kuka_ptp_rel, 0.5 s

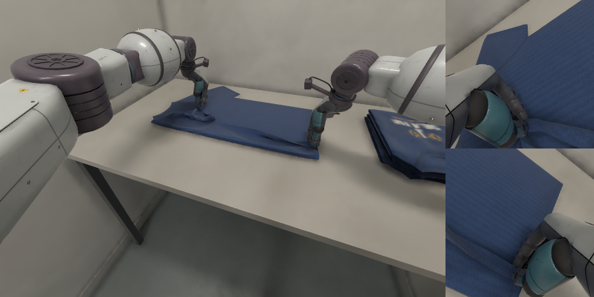R joints 134 58 -100 102 79 -79 65, 762 -318 850, -33 11 -94, 88 -32 -35, 0, tips 23 53 150, 29 72 153, 7 68 152. L joints 129 12 -99 33 98 -66 1, 1043 112 853, -24 9 -97, -91 33 26, 0, tips 23 -51 152, 30 -69 155, 6 -62 151. Torso joints 282. Base. Head 0 40. Camera 262 0 1240, 77 0 -64, 0 -100 0

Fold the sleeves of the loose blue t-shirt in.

R: PTP_REL {A1 -0.11, A2 -0.92, A3 -0.65, A4 -2.43, A5 0.35, A6 0.93, A7 -1.40}
R: GRIP(11.3)
R: SET_thumb({thumb_x -3.1, thumb_y -25.7, thumb_z 8.3})
R: SET_index({index_x 0.2, index_y 17.1, index_z 5.4})
R: SET_middle({middle_x -0.5, middle_y 11.9, middle_z 3.6})
L: PTP_REL {A1 -1.01, A2 -3.18, A3 0.84, A4 -6.41, A5 0.59, A6 -0.51, A7 -3.38}
L: GRIP(10.4)
L: SET_thumb({thumb_x -3.5, thumb_y 31.1, thumb_z 10.2})
L: SET_index({index_x 0.6, index_y -24.1, index_z 6.9})
L: SET_middle({middle_x -0.1, middle_y -13.0, middle_z 3.8})
SET_torso({t1 2.7})
